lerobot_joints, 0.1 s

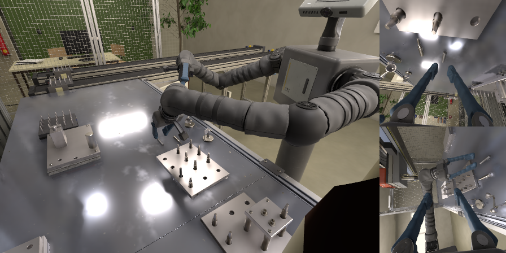R joints 53 35 -32 96 -91 74 18, 589 -50 215, 15 96 -22, 13 -24 -96, 63. L joints 90 29 -92 72 -91 66 133, 698 55 60, 24 -54 -81, 92 40 0, 26. Camera 677 728 484, -13 -85 -51, -99 15 0
{"right_j1.pos": 53.1, "right_j2.pos": 35.0, "right_j3.pos": -31.9, "right_j4.pos": 96.3, "right_j5.pos": -91.2, "right_j6.pos": 74.0, "right_j7.pos": 18.2, "right_grip.pos": 51, "left_j1.pos": 90.4, "left_j2.pos": 29.4, "left_j3.pos": -91.6, "left_j4.pos": 72.3, "left_j5.pos": -90.6, "left_j6.pos": 65.6, "left_j7.pos": 133.1, "left_grip.pos": 21}

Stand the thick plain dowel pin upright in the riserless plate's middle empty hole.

{"right_j1.pos": 53.1, "right_j2.pos": 35.0, "right_j3.pos": -31.9, "right_j4.pos": 96.3, "right_j5.pos": -91.2, "right_j6.pos": 74.0, "right_j7.pos": 18.1, "right_grip.pos": 50, "left_j1.pos": 89.6, "left_j2.pos": 29.3, "left_j3.pos": -91.2, "left_j4.pos": 72.3, "left_j5.pos": -90.5, "left_j6.pos": 64.6, "left_j7.pos": 133.7, "left_grip.pos": 21}
